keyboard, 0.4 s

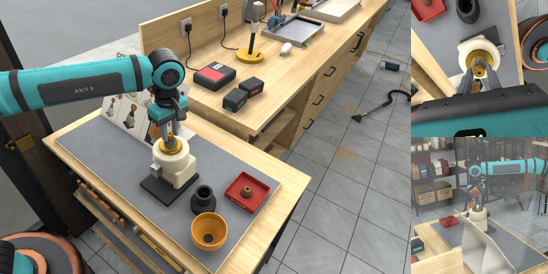R -86 565 605, 0 100 0, -73 0 -69, 30. Camera 807, 3 69 73, 100 -4 0

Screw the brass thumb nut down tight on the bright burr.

> a1 r1 q36
